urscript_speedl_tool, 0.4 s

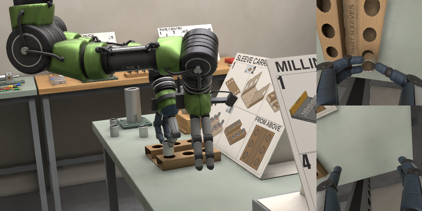R 70 322 993, 0 100 0, 5 0 -100, 126, tips 0 -75 145, 12 74 147, -12 74 147. L 4 370 1221, -2 100 4, 31 5 -95, 22, tips 0 20 129, 12 -19 130, -12 -20 131. Base. Camera 1284, -1 21 98, 100 6 0

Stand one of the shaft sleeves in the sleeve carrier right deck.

speedl(in_tool([0.000, 0.000, 0.000, 0.00, 0.00, 0.00]), a=5) # right
rq_move(1) # right
set_thumb([0.000, 0.000, 0.000]) # right
set_index([0.000, 0.000, 0.000]) # right
set_middle([0.000, 0.000, 0.000]) # right
speedl(in_tool([0.005, -0.006, 0.051, 0.01, 0.03, 0.00]), a=5) # left
rq_move(239) # left
set_thumb([0.000, 0.000, 0.000]) # left
set_index([0.000, 0.000, 0.000]) # left
set_middle([0.000, 0.000, 0.000]) # left
set_base([0.000, 0.000, 0.000])
